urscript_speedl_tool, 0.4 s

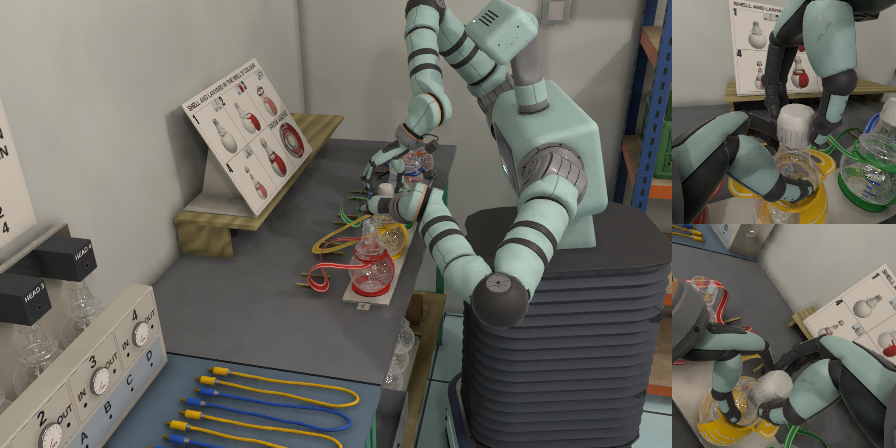R 80 623 1336, 0 100 0, -100 0 4, 41, tips 12 12 104, 21 65 105, 6 66 106. L 79 677 1334, 13 64 76, 97 9 -24, 42, tips 14 -9 105, 20 -58 105, 5 -68 104. Base. Camera 1596, -2 47 88, 100 5 0

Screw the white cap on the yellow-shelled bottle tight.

speedl(in_tool([-0.002, -0.001, 0.001, 0.01, -0.01, -1.58]), a=5) # right
rq_move(106) # right
set_thumb([0.000, 0.003, 0.000]) # right
set_index([-0.002, 0.001, 0.000]) # right
set_middle([0.000, 0.000, 0.000]) # right
speedl(in_tool([0.001, 0.000, 0.001, 0.00, 0.00, 0.00]), a=5) # left
rq_move(170) # left
set_thumb([0.000, 0.000, 0.000]) # left
set_index([0.000, 0.000, 0.000]) # left
set_middle([0.000, 0.000, 0.000]) # left
set_base([0.000, 0.000, 0.000])
